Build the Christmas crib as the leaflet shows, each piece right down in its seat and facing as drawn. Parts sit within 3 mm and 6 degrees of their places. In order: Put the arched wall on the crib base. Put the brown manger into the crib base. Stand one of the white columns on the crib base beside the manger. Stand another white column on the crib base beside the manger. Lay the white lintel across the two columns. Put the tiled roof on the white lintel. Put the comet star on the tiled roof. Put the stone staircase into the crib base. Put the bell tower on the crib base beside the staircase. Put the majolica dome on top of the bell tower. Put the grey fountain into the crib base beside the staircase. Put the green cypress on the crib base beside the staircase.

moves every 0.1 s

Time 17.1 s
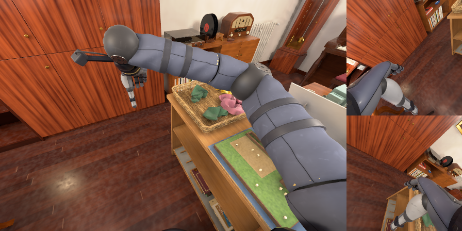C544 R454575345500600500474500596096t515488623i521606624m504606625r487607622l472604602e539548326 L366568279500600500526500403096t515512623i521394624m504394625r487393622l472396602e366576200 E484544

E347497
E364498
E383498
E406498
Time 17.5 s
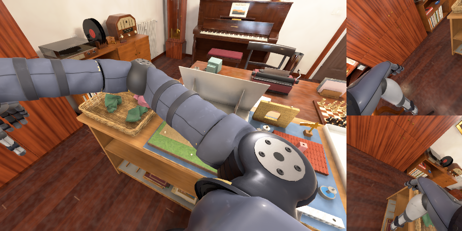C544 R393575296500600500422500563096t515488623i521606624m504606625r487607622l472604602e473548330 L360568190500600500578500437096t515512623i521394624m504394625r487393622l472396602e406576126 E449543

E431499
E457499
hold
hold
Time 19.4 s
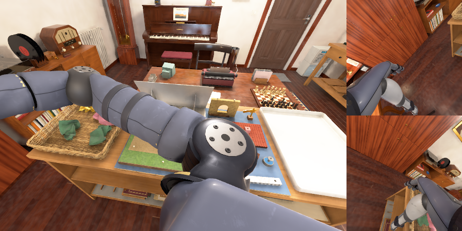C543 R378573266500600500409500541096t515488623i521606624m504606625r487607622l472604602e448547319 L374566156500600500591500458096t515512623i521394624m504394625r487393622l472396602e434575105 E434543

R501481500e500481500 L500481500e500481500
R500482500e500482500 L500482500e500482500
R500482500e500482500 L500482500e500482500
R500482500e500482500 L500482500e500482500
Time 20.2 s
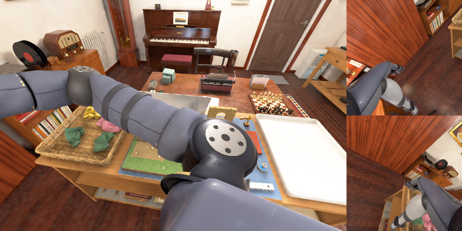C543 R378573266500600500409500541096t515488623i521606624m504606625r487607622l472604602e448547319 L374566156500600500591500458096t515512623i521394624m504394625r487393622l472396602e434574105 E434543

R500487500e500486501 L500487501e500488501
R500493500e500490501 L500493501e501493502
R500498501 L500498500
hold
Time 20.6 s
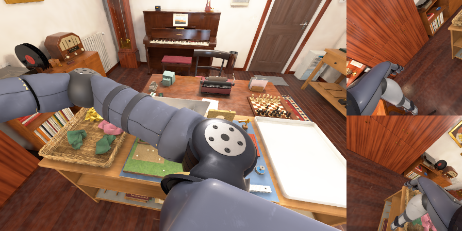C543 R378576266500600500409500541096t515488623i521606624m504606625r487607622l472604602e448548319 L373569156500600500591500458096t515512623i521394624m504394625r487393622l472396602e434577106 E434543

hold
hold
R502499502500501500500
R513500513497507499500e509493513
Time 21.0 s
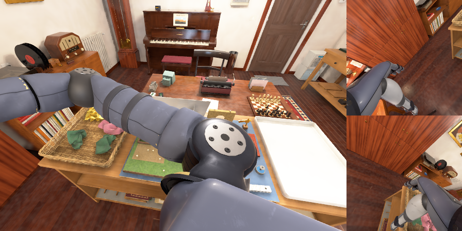C543 R379575267500600500409500542096t515488623i521606624m504606625r487607622l472604602e448548320 L374568156500600500591500458096t515512623i521394624m504394625r487393622l472396602e434577106 E434543

R524501526494513498500
R529501533492516498500e521495529
R529500533492517498500e524491529
R528500533493517497500e526489528
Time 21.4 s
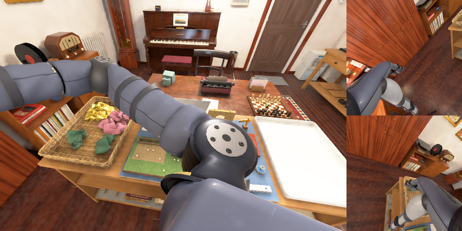C543 R390575278501599489421507560096t515488623i521606624m504606625r487607622l472604602e457544331 L373568156500600500591500458096t515512623i521394624m504394625r487393622l472396602e434576105 E434543

R528501532493516497500e528489527
R528501532493516497500e530490527
R529500532493516497500e532490525
R529500533492516497500
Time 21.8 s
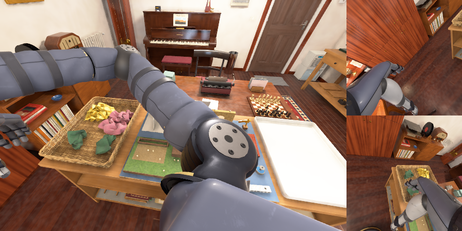C543 R402577292501598478438517577096t515488623i521606624m504606625r487607622l472604602e470541343 L374569156500600500591500458096t515512623i521394624m504394625r487393622l472396602e434577106 E434543

R529501533492517497500
R529501532493517497500
R529501531493516497500
R529501531493516497500
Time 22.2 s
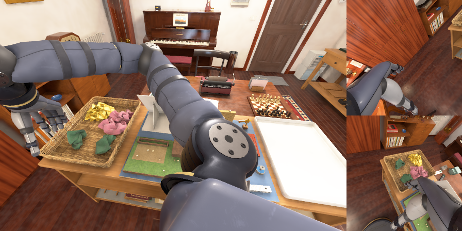C543 R415577305497594467460529587096t515488623i521606624m504606625r487607622l472604602e485543352 L374568156500600500591500458096t515512623i521394624m504394625r487393622l472396602e434577105 E434543

R529501531493516497500e537504516
R530501532493516497500
R530501532493516498500
R530502532492516498500
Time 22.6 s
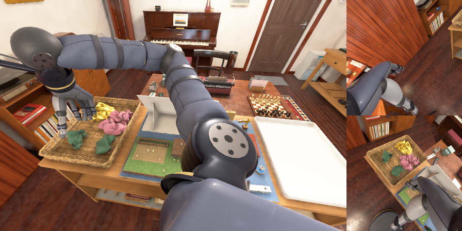C543 R428578319491590458483540590096t515488623i521606624m504606625r487607622l472604602e501546358 L373569156500600500591500458096t515512623i521394624m504394625r487393622l472396602e434577106 E434543

R530501531492516497500
R530501531493516497500
R529501531493516497500
R529501532493516497500
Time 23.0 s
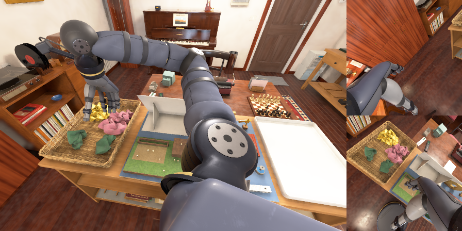C543 R440578332483586451506550586096t515488623i521606624m504606625r487607622l472604602e519550361 L373569156500600500591500458096t515512623i521394624m504394625r487393622l472396602e434577106 E434543

R529501532493517497500
R529501531493517498500
R529501531493516498500
R529501530493516497500
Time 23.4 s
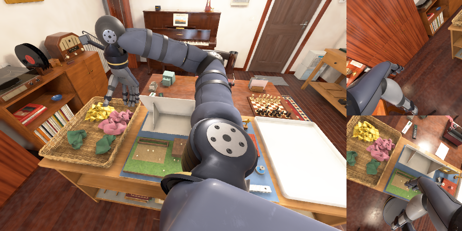C543 R453578346473581448529559576096t515488623i521606624m504606625r487607622l472604602e534553360 L373569156500600500591500458096t515512623i521394624m504394625r487393622l472396602e434577105 E434543

R529502530493516497500
R530502530492516498500
R531502530493516498500
R531501530493516497500
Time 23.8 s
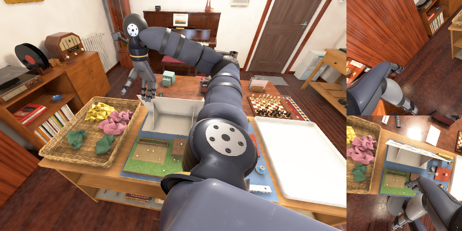C543 R466579359462576447547565559096t515488623i521606624m504606625r487607622l472604602e546555356 L373569156500600500591500458096t515512623i521394624m504394625r487393622l472396602e434577106 E434543

R530501530493516497500
R529502530493517498500
R528503529493516498500
R525502527494514498500
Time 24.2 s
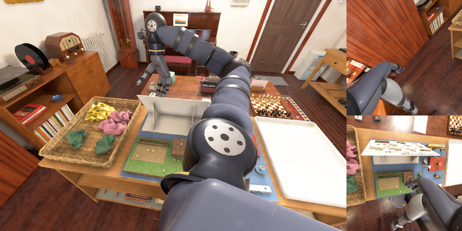C543 R478580372451571449562569538096t515488623i521606624m504606625r487607622l472604602e554555353 L373569156500600500591500458096t515512623i521394624m504394625r487393622l472396602e434577106 E434543

R522501524495513498500e508496496 Le500500499
R522501523495513497500
R526501527493514497500e507489496 Le499500500
R529500530493516498500e506485496
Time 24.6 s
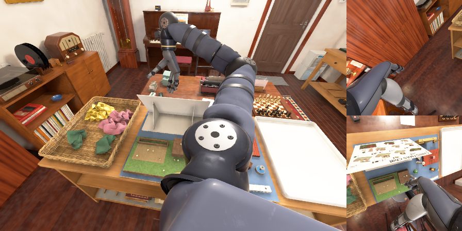C543 R488579383444568453569570519096t515488623i521606624m504606625r487607622l472604602e557553352 L374568156500600500591500458096t515512623i521394624m504394625r487393622l472396602e434576105 E434543

R532501533493517498500e504483496
R532501532493517498500e501483497
R530502529493516497500e496484500
R527502528493516497500e492484502
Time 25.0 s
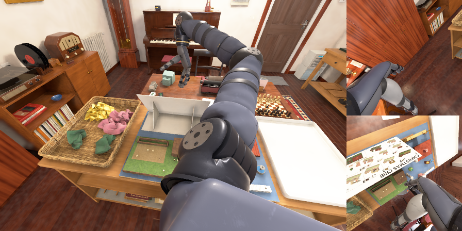C543 R501580397435565461573568493096t515488623i521606624m504606625r487607622l472604602e556546351 L373568156500600500591500458096t515512623i521394624m504394625r487393622l472396602e434576105 E434543

R524502525494514498500e489484503
R522502522495513498500e486485503
R517501516496510498500e486488503
R508500508
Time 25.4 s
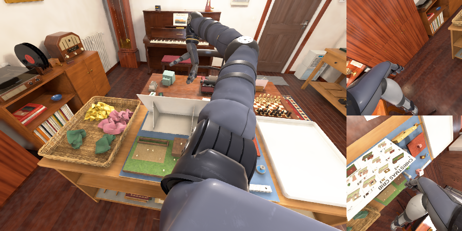C543 R511580406430564468571565473096t515488623i521606624m504606625r487607622l472604602e551539352 L373567156500600500591500458096t515512623i521394624m504394625r487393622l472396602e434576105 E434543

hold
hold
hold
B500500496
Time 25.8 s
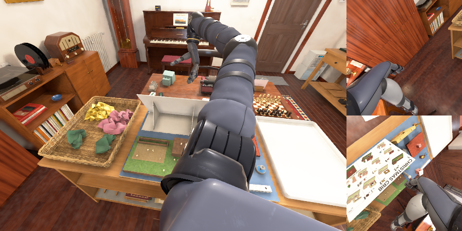C543 R511580407430564468571564473096t515488623i521606624m504606625r487607622l472604602e551539353 L373568156500600500591500458096t515512623i521394624m504394625r487393622l472396602e434576105 E434543

B500500488
B500500477
R502500501 L500500501 B500500467
B500500458
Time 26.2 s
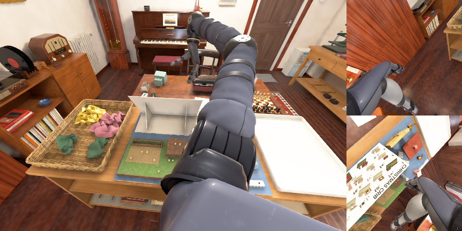C543 R512580407430564468572564473096t515488623i521606624m504606625r487607622l472604602e549539353 L373568156500600500591500458096t515512623i521394624m504394625r487393622l472396602e436576104 E434543

B500500451
R501500500500501500500 L500499501 B500500444
B500500437
R501500500 L500500501 B500500431
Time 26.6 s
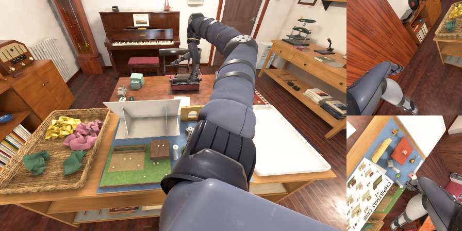C543 R512580407430564469571564472096t515488623i521606624m504606625r487607622l472604602e547539353 L373568156500600500591500458096t515512623i521394624m504394625r487393622l472396602e437575103 E434543

R502500500 B500500426
B500500423
B500500420
B500500419
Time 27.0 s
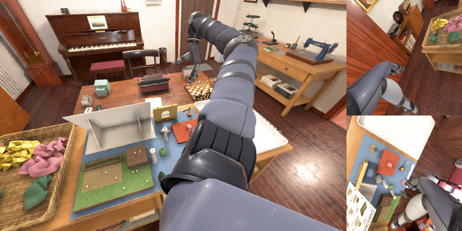C543 R512580407430564469571564472096t515488623i521606624m504606625r487607622l472604602e547539353 L373568156500600500591500458096t515512623i521394624m504394625r487393622l472396602e438575103 E434543

B500500419
B500500420
B500500422
B500500425
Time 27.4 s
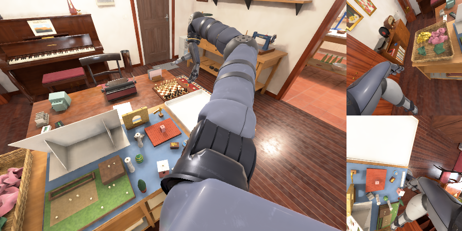C543 R512580407430564469571564472096t515488623i521606624m504606625r487607622l472604602e547539353 L373568156500600500591500458096t515512623i521394624m504394625r487393622l472396602e437575103 E434543

B500500430
B500500436
B500500442
R499500499 L500500499 B500500449
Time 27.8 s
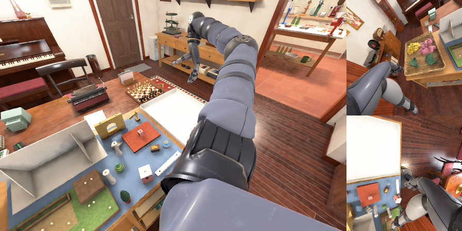C543 R512580407430564469571564472096t515488623i521606624m504606625r487607622l472604602e548539353 L373568156500600500591500458096t515512623i521394624m504394625r487393622l472396602e436575104 E434543

B500500458
L500500499 B500500467
R499499500 B500500476
R498499499 L500500498 B500500485
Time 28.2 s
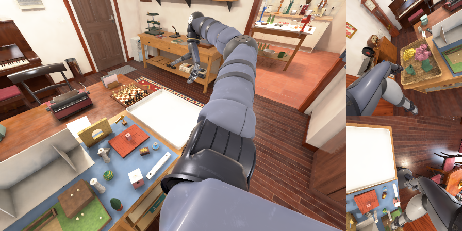C543 R512580407430564469571564472096t515488623i521606624m504606625r487607622l472604602e550539352 L373567156500600500591500458096t515512623i521394624m504394625r487393622l472396602e434575105 E434543

R498500499 L501500498
hold
hold
hold
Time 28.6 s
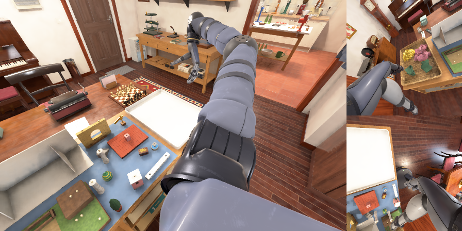C543 R511580407430564469571564472096t515488623i521606624m504606625r487607622l472604602e551539352 L374568156500600500591500458096t515512623i521394624m504394625r487393622l472396602e434576105 E434543

L500500500
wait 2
E503501
E520505
E549512
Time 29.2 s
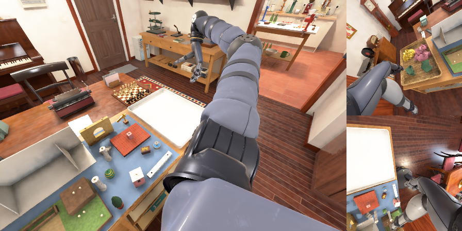C544 R519580406429564472570564469096t515488623i521606624m504606625r487607622l472604602e556538350 L371567161500600500589500455096t515512623i521394624m504394625r487393622l472396602e429576108 E436544

E583520
E613527
E631531
E635533
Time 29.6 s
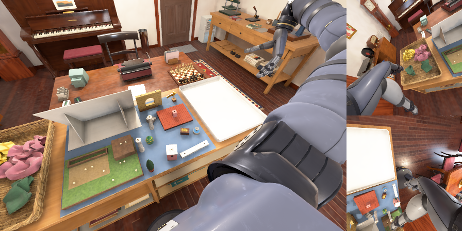C551 R600577379424564508548564440096t515488623i521606624m504606625r487607622l472604602e607536312 L356565229500600500558500419096t515512623i521394624m504394625r487393622l472396602e383573155 E464550

E623530
E598524
E563515
hold
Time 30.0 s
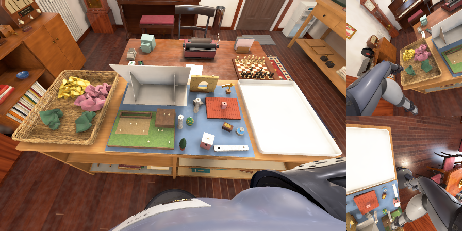C556 R652574328433564537520564426096t515488623i521606624m504606625r487607622l472604602e633533264 L369562287500600500521500402096t515512623i521394624m504394625r487393622l472396602e365571209 E487556

hold
hold
hold
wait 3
R500500501
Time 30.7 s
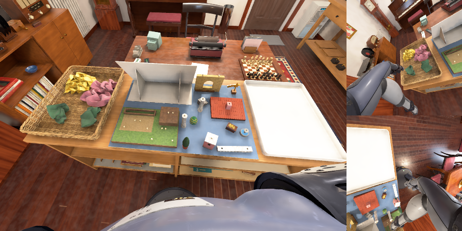C557 R655574324434564539518564426096t515488623i521606624m504606625r487607622l472604602e633533260 L370562291500600500519500402096t515512623i521394624m504394625r487393622l472396602e364571212 E489556

R498502504501501500500
R496504508503502501500
R495506513505502502500
R493509518506503502500e501505501
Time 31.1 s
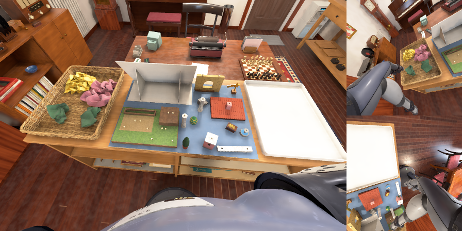C557 R653576329434561544515568429096t515488623i521606624m504606625r487607622l472604602e634535261 L370562291500600500519500402096t515512623i521394624m504394625r487393622l472396602e364571212 E489556

R490511523507505503500
R487511527509507504500
R483511532510508505500e501509501
R481509536511510507500
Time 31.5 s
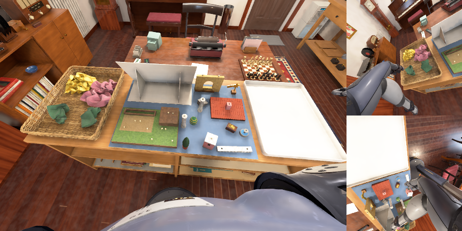C557 R647581342436550558504578437096t515488623i521606624m504606625r487607622l472604602e634539261 L370563291500600500519500402096t515512623i521394624m504394625r487393622l472396602e364571212 E489556

R478508539511512509500
R475506542512513511500
R472503544512515514500
R470500544512517517500
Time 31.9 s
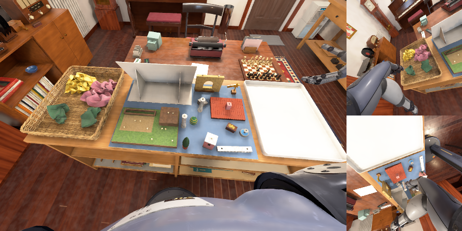C557 R635583361443527578477586454096t515488623i521606624m504606625r487607622l472604602e635546262 L370563291500600500519500402096t515512623i521394624m504394625r487393622l472396602e364571212 E489556

R469496544511518520500
R468493544509519523500
R468491542507521527500
R470489540506522530500
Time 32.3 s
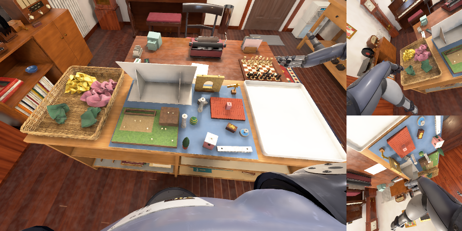C557 R622578380465499594437574477096t515488623i521606624m504606625r487607622l472604602e634553264 L370563291500600500519500402096t515512623i521394624m504394625r487393622l472396602e364571212 E489556

R472489537503522533500
R474489533500521535500
R476491529498521538500
R477494526495521540500
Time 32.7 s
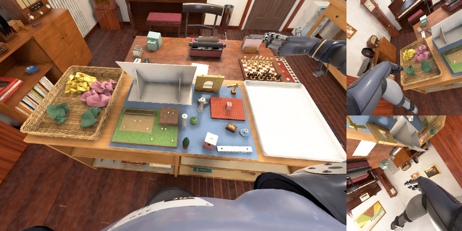C557 R613574395500490600405530503096t515488623i521606624m504606625r487607622l472604602e633562267 L370563291500600500519500402096t515512623i521394624m504394625r487393622l472396602e364571212 E489556

R479499522492520541500
R480503518490519542500
R482507513488518541500
R485509509487517539500
